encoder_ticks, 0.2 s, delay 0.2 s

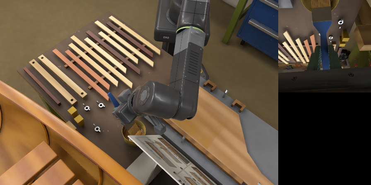R joints 3 59 46 -29 92 -58, 679 -192 157, -29 -47 -83, 86 -52 0, 15. Torso joints 447. Base. Camera 1040 -97 846, -52 -6 -85, -14 99 2
2077,2714,2575,1718,3099,1386,15,447,0,0,2048

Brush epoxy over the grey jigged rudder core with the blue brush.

2083,2695,2559,1715,3127,1364,0,447,0,0,2048
